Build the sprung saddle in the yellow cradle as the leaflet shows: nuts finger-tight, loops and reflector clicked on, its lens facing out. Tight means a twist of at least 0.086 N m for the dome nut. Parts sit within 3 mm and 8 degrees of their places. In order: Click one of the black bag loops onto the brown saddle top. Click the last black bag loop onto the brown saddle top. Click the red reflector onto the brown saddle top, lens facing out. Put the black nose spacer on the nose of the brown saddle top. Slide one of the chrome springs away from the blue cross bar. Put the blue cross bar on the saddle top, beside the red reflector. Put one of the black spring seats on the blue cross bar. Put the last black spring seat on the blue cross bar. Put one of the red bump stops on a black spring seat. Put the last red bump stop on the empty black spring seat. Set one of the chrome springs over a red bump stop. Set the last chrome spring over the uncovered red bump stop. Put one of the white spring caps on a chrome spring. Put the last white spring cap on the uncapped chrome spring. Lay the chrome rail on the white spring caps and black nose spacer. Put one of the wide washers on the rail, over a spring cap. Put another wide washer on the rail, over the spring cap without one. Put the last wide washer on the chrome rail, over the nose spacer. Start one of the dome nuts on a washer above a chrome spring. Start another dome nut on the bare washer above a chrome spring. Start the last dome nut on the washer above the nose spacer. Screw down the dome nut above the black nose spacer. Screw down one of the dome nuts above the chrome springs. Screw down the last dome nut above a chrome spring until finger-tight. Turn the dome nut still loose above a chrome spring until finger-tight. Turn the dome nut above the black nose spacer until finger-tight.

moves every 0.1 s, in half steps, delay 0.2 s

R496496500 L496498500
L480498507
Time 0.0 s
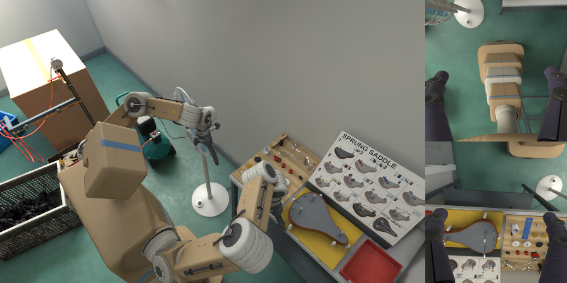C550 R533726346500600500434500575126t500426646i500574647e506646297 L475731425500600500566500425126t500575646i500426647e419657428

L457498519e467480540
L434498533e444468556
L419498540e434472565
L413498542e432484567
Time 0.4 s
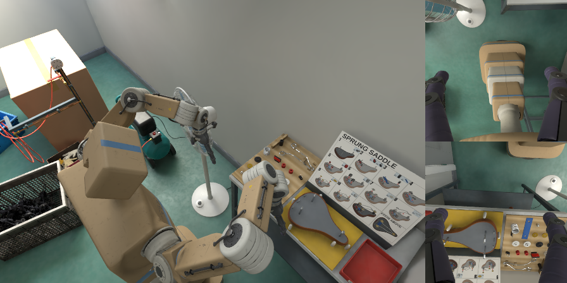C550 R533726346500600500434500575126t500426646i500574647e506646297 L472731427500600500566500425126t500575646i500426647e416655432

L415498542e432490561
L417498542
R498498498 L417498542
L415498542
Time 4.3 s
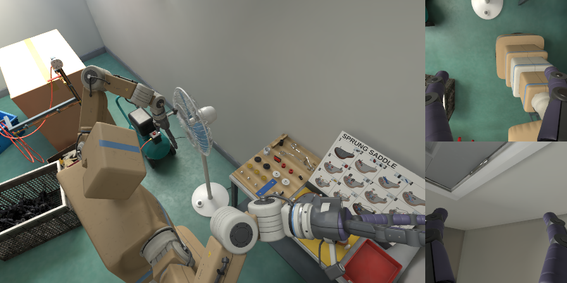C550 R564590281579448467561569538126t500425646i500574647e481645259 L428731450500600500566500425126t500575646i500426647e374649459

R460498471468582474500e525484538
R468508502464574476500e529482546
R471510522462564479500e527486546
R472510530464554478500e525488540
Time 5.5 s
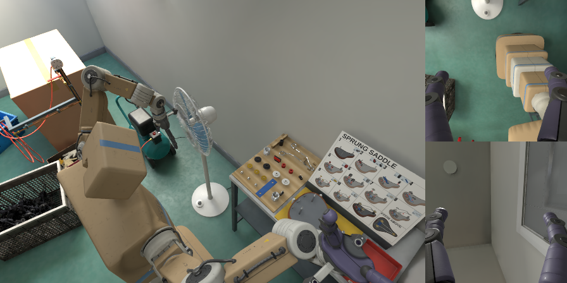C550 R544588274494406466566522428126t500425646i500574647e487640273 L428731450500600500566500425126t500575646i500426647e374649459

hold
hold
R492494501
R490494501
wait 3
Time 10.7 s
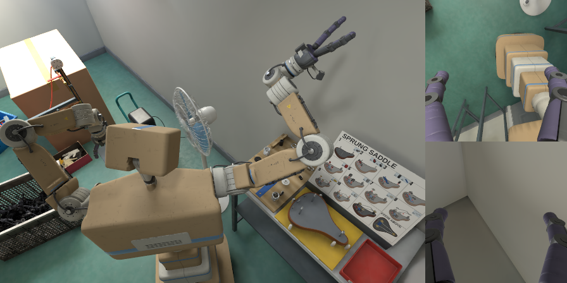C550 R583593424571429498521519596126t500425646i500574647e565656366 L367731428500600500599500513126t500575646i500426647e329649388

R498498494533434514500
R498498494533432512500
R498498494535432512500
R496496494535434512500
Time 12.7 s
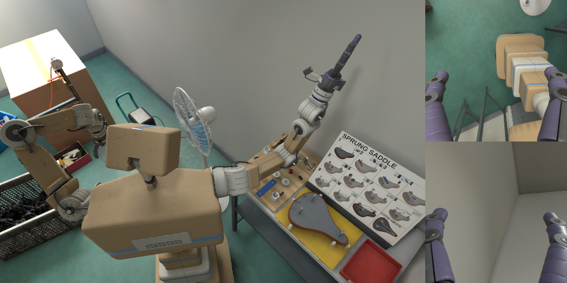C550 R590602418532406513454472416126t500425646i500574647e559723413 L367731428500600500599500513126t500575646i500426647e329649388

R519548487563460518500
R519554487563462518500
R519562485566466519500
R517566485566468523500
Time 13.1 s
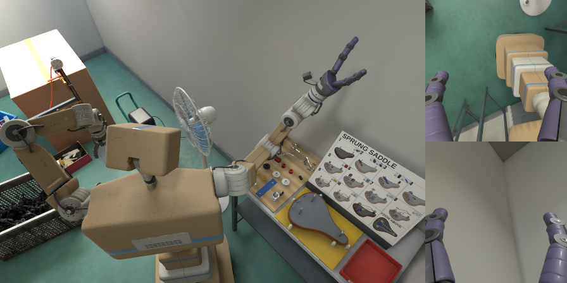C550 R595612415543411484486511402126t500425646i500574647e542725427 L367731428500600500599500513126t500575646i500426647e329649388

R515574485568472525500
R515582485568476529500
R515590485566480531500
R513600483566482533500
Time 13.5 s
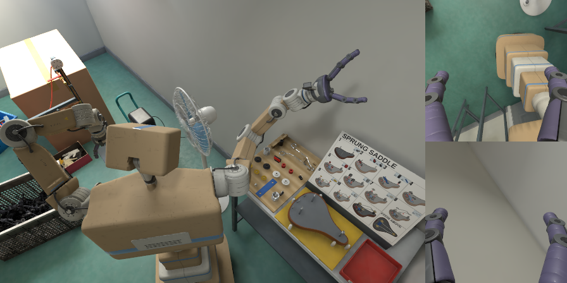C550 R600626412560430461502550413126t500425646i500574647e522719437 L367731428500600500599500513126t500575646i500426647e329649388

R509610483567488535500
R503620484565492540500
R497630486563494544500
R489634489559498546500
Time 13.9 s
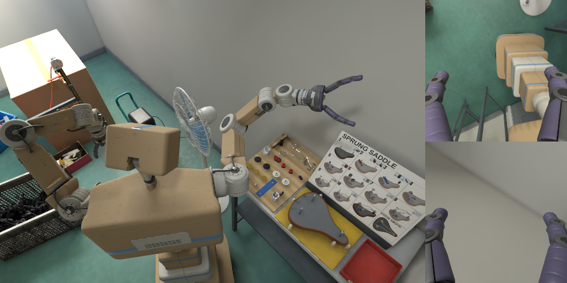C550 R603651409580475445495588453126t500425646i500574647e505707442 L367731428500600500599500513126t500575646i500426647e329649388

R479638491557500546500
R470638496553504548500
R460632501549506549500
R448630506548506549500
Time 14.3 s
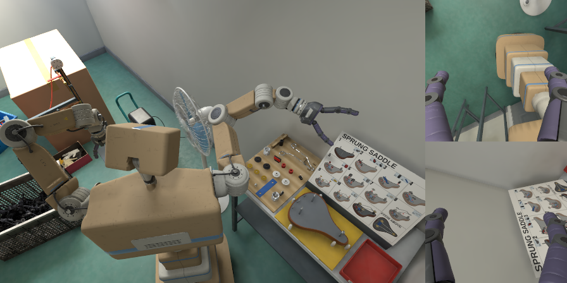C550 R601682407581526448466594494126t500425646i500574647e495692441 L367731428500600500599500513126t500575646i500426647e329649388

R435624511546506549500
R423618517544508549500
R411606522542510549500
R402598527540510551500
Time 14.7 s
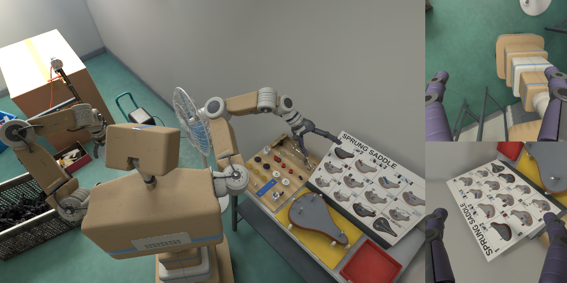C550 R590711409563567461437574525126t500425646i500574647e492679438 L367731428500600500599500513126t500575646i500426647e329649388

R394582529536510550500
R386570532536510550500e505452480
R390552532531510546500e508442471
R402536529525508542500e510438467
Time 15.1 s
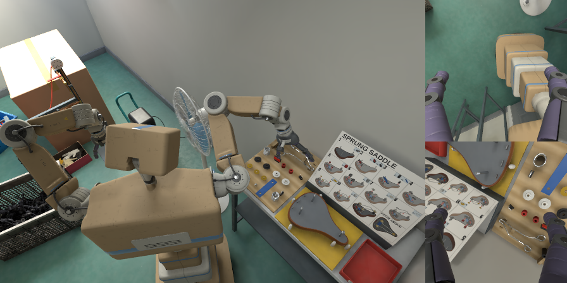C550 R572732415536591478421543545126t500425646i500574647e492670434 L367731428500600500599500513126t500575646i500426647e329649388

R429520519518506531500e512448471
R459510509511504519500e511468481
R480504503
R494500500502500504500
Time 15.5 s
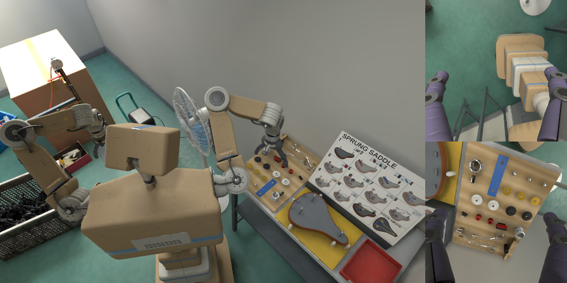C550 R547743423504600497417505556126t500425646i500574647e492658428 L367731428500600500599500513126t500575646i500426647e329649388

hold
hold
hold
hold
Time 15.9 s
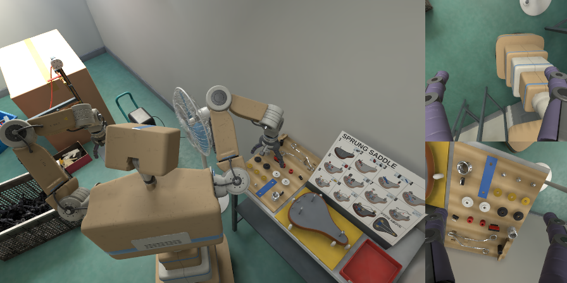C550 R545744424500600500418500557126t500425646i500574647e493656427 L367731428500600500599500513126t500575646i500426647e329649388

R502498498
hold
R502498498
hold
hold
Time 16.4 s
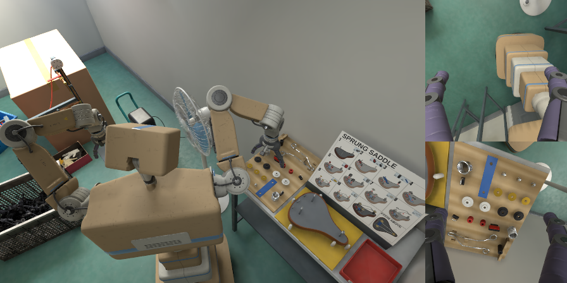C550 R545744424500600500417500556126t500425646i500574647e494656427 L367731428500600500599500513126t500575646i500426647e329649388

R514508499500506498500t500505500i500494500
R530520502502514496500t500512500i500488500
R550534503502522496500t500512500i500489500
R568546503502530494500t500510500i500489500
R583558506503536492500t500507500i500489500
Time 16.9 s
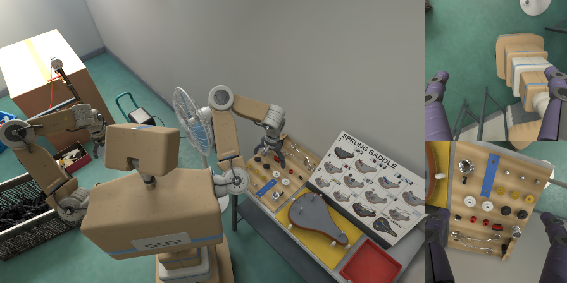C550 R548746424501600500420501560120t500431646i500567647e497658429 L367731428500600500599500513126t500575646i500426647e329649388

R591564508505540492500t500505500i500489500
R595566507505542490500t500505500i500489500
R597566507507542489500t500506500i500489500
R593566508507540489500t500507500i500489500
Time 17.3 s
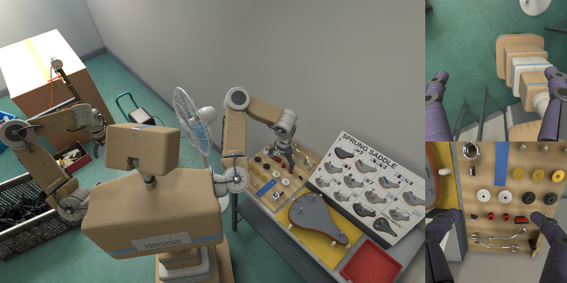C550 R564758426505600501437503578094t500443646i500554647e512666434 L367731428500600500599500513126t500575646i500426647e329649388

R587562506507538491500t500508500i500489500
R575558505507534491500t500508500i500488500
R560554504507528491500t500508500i500488500
R542550503506520494500t500508500i500488500
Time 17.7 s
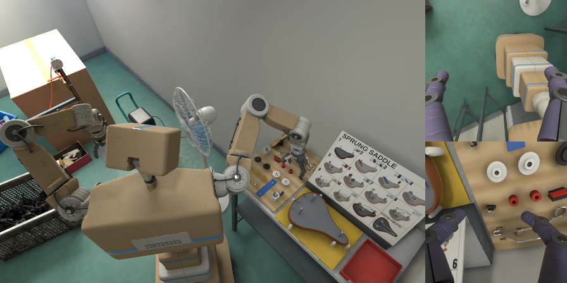C550 R584773428511599502463502593073t500451646i500541647e530677435 L367731428500600500599500513126t500575646i500426647e329649388

R526546502504512496500t500508500i500494500
R510534499t500511500i500495500
R502524498t500512500
R500510498t500503499i500493498
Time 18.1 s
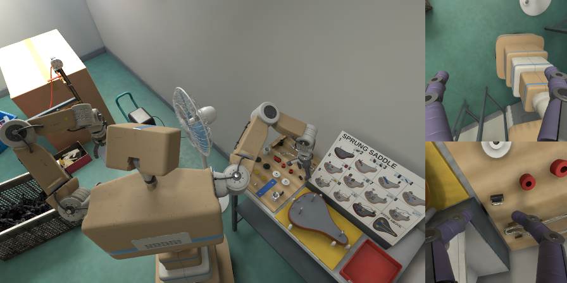C550 R594783429514599503477501597052t500460646i500529647e538686433 L367731428500600500599500513126t500575646i500426647e329649388

R500502498t500510497i500483495
Rt500503500i500501500
hold
hold
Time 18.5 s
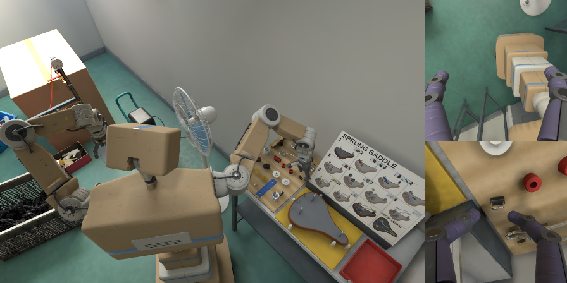C550 R595788429515599503478500598036t500470646i500523646e539688433 L367731428500600500599500513126t500575646i500426647e329649388

hold
R496496498
R496494500
hold
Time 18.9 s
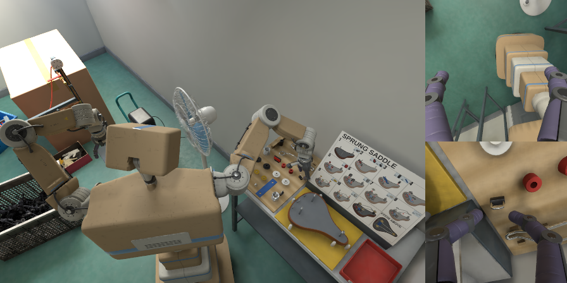C550 R595788429515599503478500598035t500474646i500525647e539688433 L367731428500600500599500513126t500575646i500426647e329649388

R498496498
hold
hold
R496508498
R496520498500502500500
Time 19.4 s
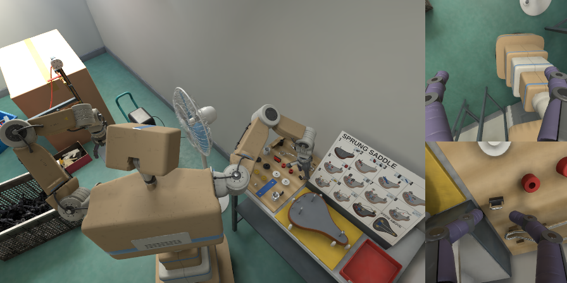C550 R595788429515599503478500598035t500474646i500525647e539688433 L367731428500600500599500513126t500575646i500426647e329649388

R496526498
R498526496
R498522496
R498516498
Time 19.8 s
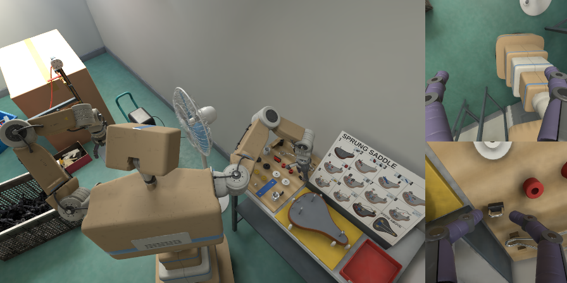C550 R594793429515599503479500598035t500474646i500525647e539691433 L367731428500600500599500513126t500575646i500426647e329649388

R498508498
hold
hold
Rt500506500i500495500
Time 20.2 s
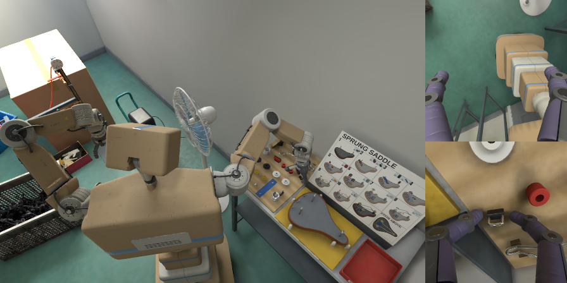C550 R594796429515599503479500598035t500474646i500526647e540694433 L367731428500600500599500513126t500575646i500426647e329649388

hold
Rt500506500i500495500
Rt500506500i500495500
R498496498t500506500i500495500
R498492500t500506500i500495500
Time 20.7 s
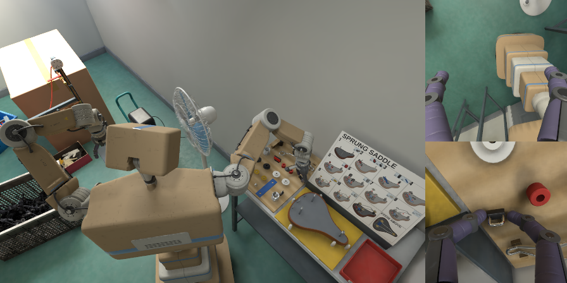C550 R594796429515599503479500598027t500479646i500522647e540694433 L367731428500600500599500513126t500575646i500426647e329649388

R498488500t500505498i500493498
R500484498t500512494i500480492
R500484498t500519490i500469485
R498490498t500520490i500468484
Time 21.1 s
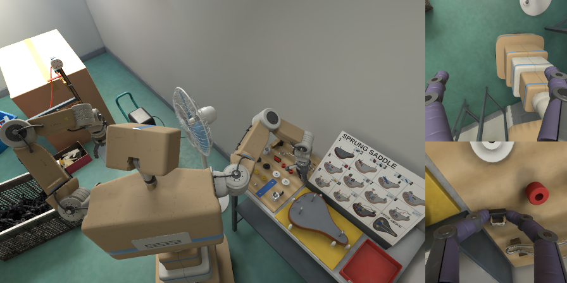C550 R594795429515599503479500598021t500483647i500521647e540693433 L367731428500600500599500513126t500575646i500426647e329649388

Rt500520490i500468484
Rt500520491
hold
R498492498
R498476496500496500500
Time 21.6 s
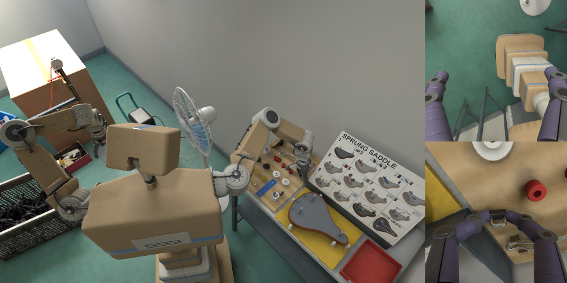C550 R594794429515599503479500598018t500485645i500519646e540692433 L367731428500600500599500513126t500575646i500426647e329649388

R497458490500488500500
R496450474498462502500
R495454456494432506500
R496460444494412506500
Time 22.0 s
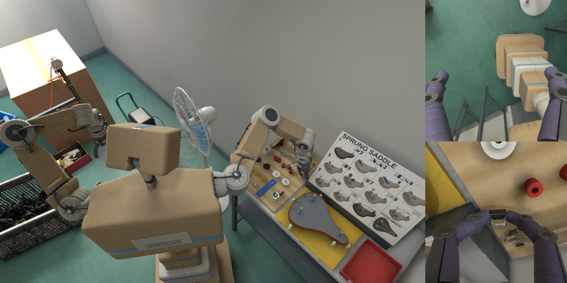C550 R594788428515599504472500596018t500485645i500519646e539689433 L367731428500600500599500513126t500575646i500426647e329649388

R496468442494404506500
R494472440496400506500e538484473
R494474440498398506500e547466461
R494472438502398506500e549458452
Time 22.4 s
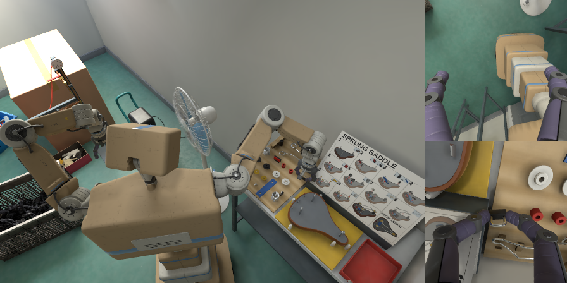C550 R593781417507599507420502560018t500485645i500519646e543688431 L367731428500600500599500513126t500575646i500426647e329649388

R494472438504398504500e543462453
R492474442508400501500e539468453
R492480446508406501500e537478455
R495500456506426502500e532500466
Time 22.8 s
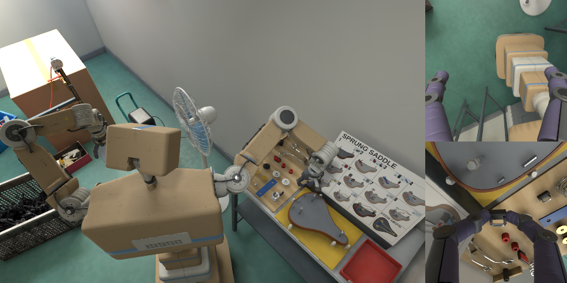C550 R592775405498599511401499490018t500485645i500519646e553680421 L367731428500600500599500513126t500575646i500426647e329649388

R498520468506450500500
R497528482504474500500
R498524494502490500500
R498512498
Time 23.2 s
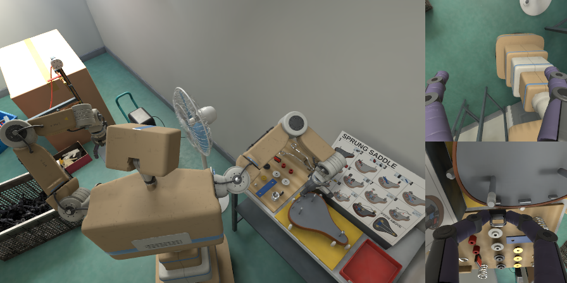C550 R591776397491599513415500447018t500485645i500519646e560679414 L367731428500600500599500514126t500575646i500426647e329649388

hold
hold
R500498496500498498500
R502498496500494498500
R502500498
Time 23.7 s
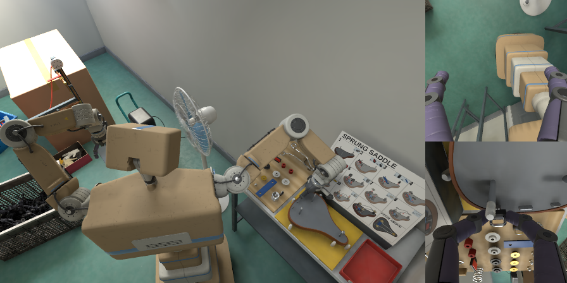C550 R591780397491599514418500443018t500485645i500519646e561681413 L367731428500600500599500513126t500575646i500426647e329649388

R500504498
R500506498
R500506498
R498506498
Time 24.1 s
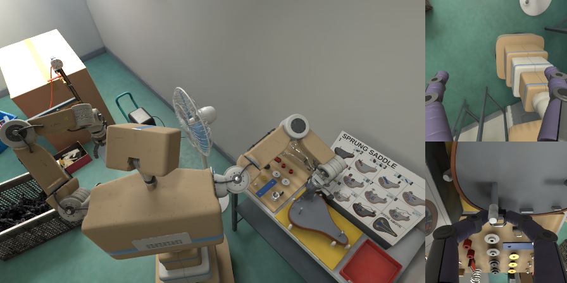C550 R591781396491599513419500441018t500485645i500519646e562682413 L367731428500600500599500513126t500575646i500426647e329649388

R498506498
R498508498
R500508496
hold
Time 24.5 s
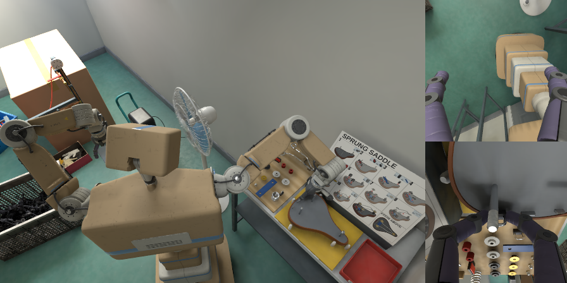C550 R591783397491599513419500441018t500485645i500519646e562683412 L367731428500600500599500513126t500575646i500426647e329649388

hold
R500498498
R498492498
R498490498
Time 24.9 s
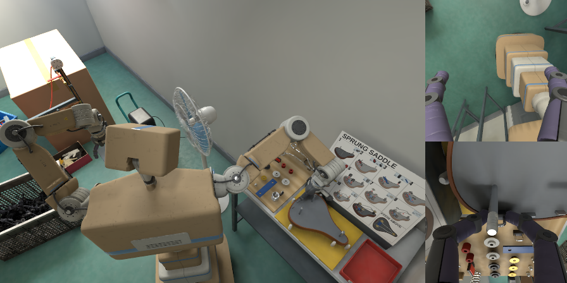C550 R591784396491599513419501441017t500485645i500519646e562684412 L367731428500600500599500513126t500575646i500426647e329649388

hold
hold
hold
R498500498
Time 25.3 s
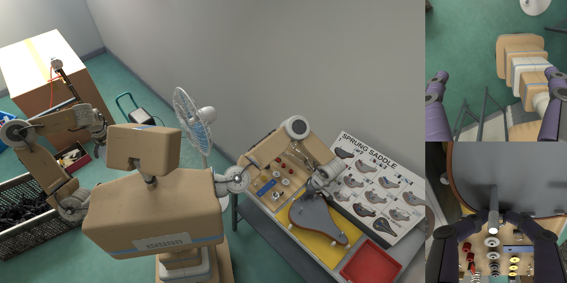C550 R591783396491599513419500441018t500484646i500518646e562683413 L367731428500600500599500513126t500575646i500426647e329649388

R498504498t500515493i500475489
Rt500505498i500491497
Rt500499500i500501500
R500500498t500497500i500503500
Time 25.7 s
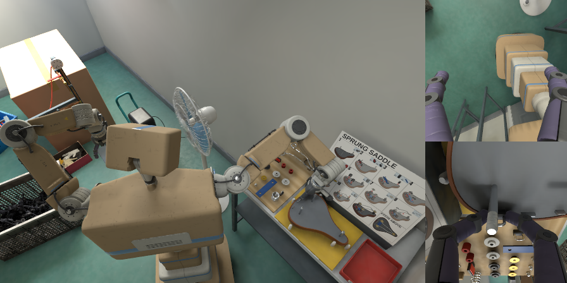C550 R591783396491599513419501441018t500484646i500518646e562683412 L367731428500600500599500513126t500575646i500426647e329649388

Rt500495500i500505500
Rt500491500i500507500
Rt500491501i500507501
Rt500492501i500507501
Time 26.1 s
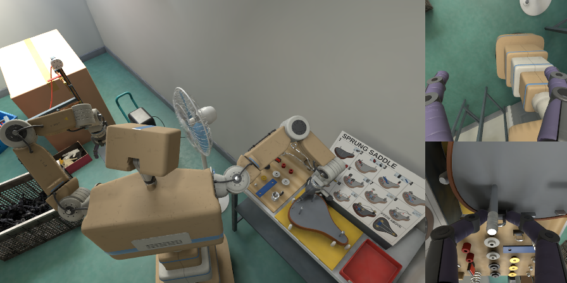C550 R591784397491599513419501441022t500482645i500521646e562683412 L367731428500600500599500513126t500575646i500426647e329649388

R498496498t500494501i500506501
R496478498500498500500i500506501
R492460501500488498500t500502500i500497500
R476460508500460494500t500512497i500483496e471468522
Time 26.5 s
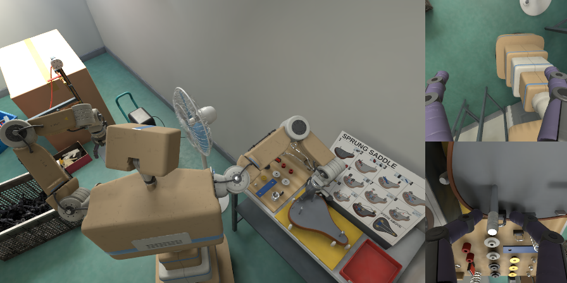C550 R591783397491599513419501441038t500473646i500527646e562683412 L367731428500600500599500513126t500575646i500426647e329649388

R459472515499430490500t500505500i500496500e456472537
R447488520499410486500t500504501i500497501
R443500522499402486500t500504499i500495499
R441506522497396488500t500514495i500480493
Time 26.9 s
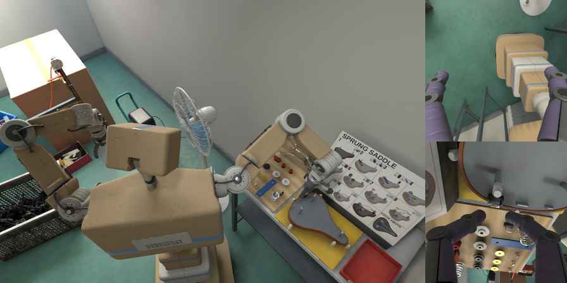C550 R587777399492599511439504421023t500479645i500519645e556678417 L367731428500600500599500513126t500575646i500426647e329649388

R443508522497396488500t500503499i500496499
R443508520495398490500t500496502i500506503
R445510520495404492500t500492503
R459524515496428496500
